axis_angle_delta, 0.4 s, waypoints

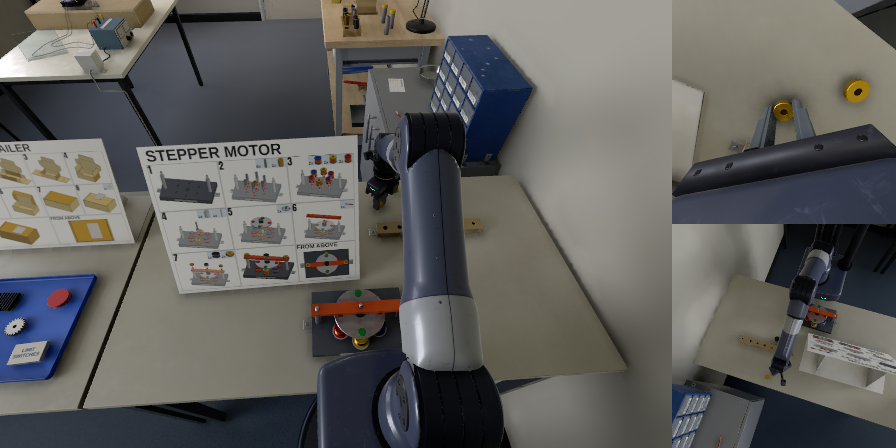R 650 -31 17, -1 0 -100, 71 -71 -1, 25. Base. Head -3 53. Camera 16 149 758, 60 -4 -80, -6 -100 0

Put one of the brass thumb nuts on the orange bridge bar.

position: -1.8 -0.6 3.6; rotation: -0.01 0.05 1.00 2.0; gripper: 1.5
head: 0.1 0.0
